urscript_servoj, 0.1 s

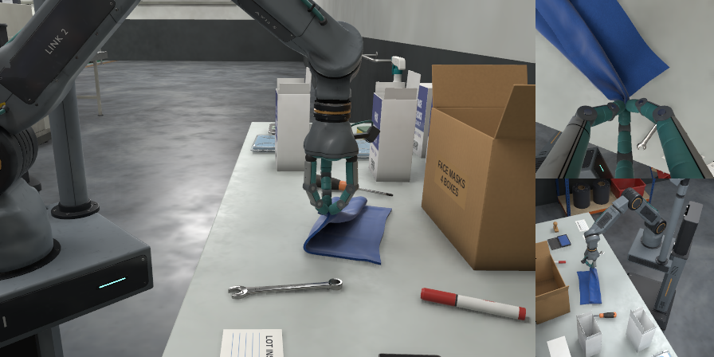R joints -57 35 92 -16 61 83, 350 441 87, 0 0 -100, 74 -68 0, 1, tips 0 -8 146, 9 5 146, -6 3 147. Torso joints 537. Camera 850 -160 380, -70 65 -30, 68 74 0
servoj([-0.9874, 0.6161, 1.6124, -0.2876, 1.0723, 1.4420])
rq_move(253)
set_thumb([0.000, -0.008, 0.146])
set_index([0.009, 0.005, 0.146])
set_middle([-0.006, 0.003, 0.147])
set_torso([0.537])

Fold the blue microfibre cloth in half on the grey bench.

servoj([-0.9421, 0.6769, 1.5734, -0.2829, 1.0425, 1.4085])
rq_move(214)
set_thumb([0.000, 0.013, 0.133])
set_index([-0.018, -0.010, 0.126])
set_middle([0.022, -0.012, 0.125])
